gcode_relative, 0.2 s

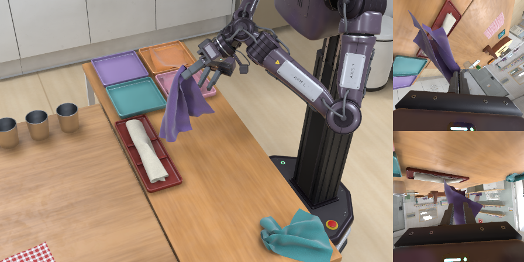R 371 -80 154, 74 57 -34, -61 79 0, 22. L 491 38 312, 76 -16 -63, 59 57 57, 2. Base. Camera 1067 1300 1339, -33 -67 -67, -91 42 3

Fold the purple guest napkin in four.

T2 G91 G1 X0.8 Y0.8 Z-2.3 A-2.6 B0.2 C4.9 S3.3
